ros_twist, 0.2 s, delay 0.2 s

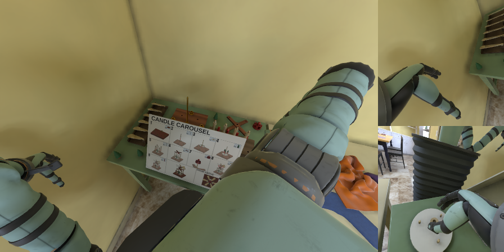R -12 -423 70, -48 15 -87, 28 96 1, 42, tips 13 12 104, 20 67 105, 6 67 105. L 440 154 264, 0 0 -100, -100 0 0, 81, tips 13 10 103, 18 -89 104, 3 -90 105. Base. Head -41 49. Camera 70 -54 667, 47 -43 -77, -66 -75 2

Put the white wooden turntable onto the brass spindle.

right_twist: {linear: {x: -0.001, y: -0.005, z: -0.076}, angular: {x: -0.03, y: 0.03, z: 0.00}}
right_gripper: {position: 0.042}
right_thumb: {thumb_x: 0.000, thumb_y: 0.000, thumb_z: 0.000}
right_index: {index_x: 0.000, index_y: 0.000, index_z: 0.000}
right_middle: {middle_x: 0.000, middle_y: 0.000, middle_z: 0.000}
left_twist: {linear: {x: 0.000, y: 0.000, z: 0.000}, angular: {x: 0.00, y: 0.00, z: 0.00}}
left_gripper: {position: 0.081}
left_thumb: {thumb_x: 0.000, thumb_y: 0.000, thumb_z: 0.000}
left_index: {index_x: 0.000, index_y: 0.000, index_z: 0.000}
left_middle: {middle_x: 0.000, middle_y: 0.000, middle_z: 0.000}
cmd_vel: {linear: {x: 0.000, y: 0.000}, angular: {z: 0.00}}
head: {pan: 0.00, tilt: 0.00}
